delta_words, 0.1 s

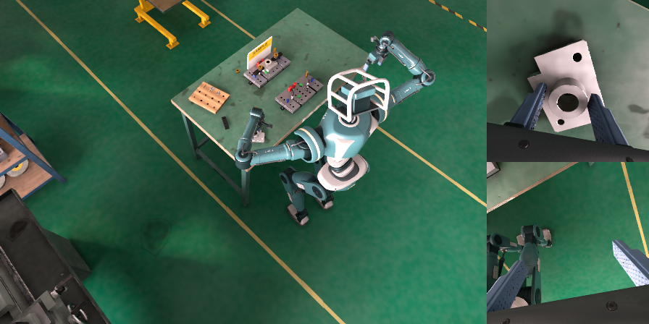R 741 1402 1301, 0 100 0, 85 0 53, 110. L 74 1636 998, 0 100 0, -60 0 -80, 54. Base. Camera 1668, 0 90 44, 100 0 0

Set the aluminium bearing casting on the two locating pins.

R right 0 L close 40 B500500500
